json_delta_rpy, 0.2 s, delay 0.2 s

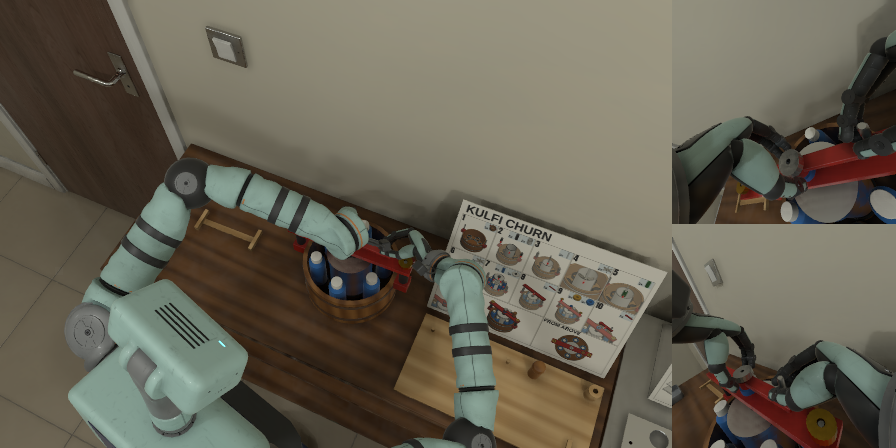R 569 -45 233, -41 74 -53, 87 48 0, 2, tips 13 32 104, 18 46 105, 3 47 105. L 550 33 229, -1 -1 -100, -76 -65 1, 36, tips 12 -15 105, 18 -64 106, 3 -64 105. Base. Camera 64 -360 1352, 38 33 -86, 61 -79 -4

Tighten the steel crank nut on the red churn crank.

{"right": {"position": {"x": 0.1, "y": -0.3, "z": -0.1}, "grip": 0.02}, "left": {"position": {"x": -0.1, "y": -0.5, "z": 0.2}, "rotation": {"roll": 0.0, "pitch": 0.0, "yaw": 1.3}}}
